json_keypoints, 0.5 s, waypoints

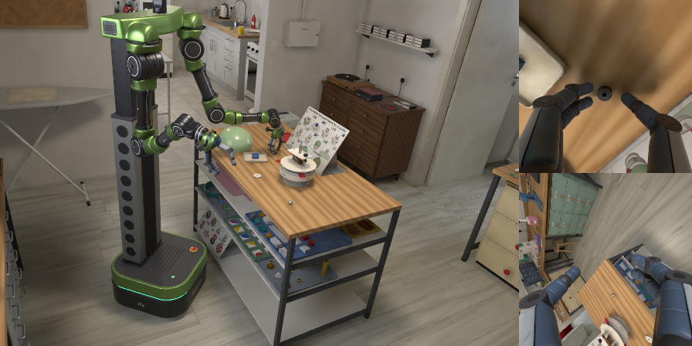R 505 -361 327, 62 -12 -78, -78 -1 -62, 72, tips 0 -45 145, 12 44 147, -12 44 147. L 507 536 29, -1 -7 -100, 38 92 -6, 39, tips 0 31 146, 12 -25 146, -12 -25 146. Base. Camera 1010 -1755 1093, -22 86 -47, 95 29 9
{"right": {"points": [430.8, -346.3, 420.1, 541.1, -360.3, 355.6, 468.9, -360.9, 298.3], "thumb": [0.0, -45.0, 145.1], "index": [11.5, 44.1, 146.6], "middle": [-11.5, 44.4, 146.8]}, "left": {"points": [507.8, 543.6, 148.7, 518.2, 562.9, 27.0, 495.7, 508.2, 30.9], "thumb": [0.0, 31.2, 145.6], "index": [11.5, -25.0, 146.3], "middle": [-11.5, -25.3, 146.3]}, "base": [0.0, 0.0, 0.000]}

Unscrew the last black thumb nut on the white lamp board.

{"right": {"points": [430.5, -346.7, 420.2, 541.0, -360.7, 355.9, 468.5, -361.3, 298.2], "thumb": [0.0, -45.0, 145.2], "index": [11.5, 44.2, 146.5], "middle": [-11.5, 44.8, 146.8]}, "left": {"points": [596.9, 433.1, 280.0, 611.6, 447.1, 158.5, 574.0, 406.3, 162.0], "thumb": [0.0, 27.2, 145.6], "index": [11.5, -24.7, 146.2], "middle": [-11.5, -25.4, 146.2]}}
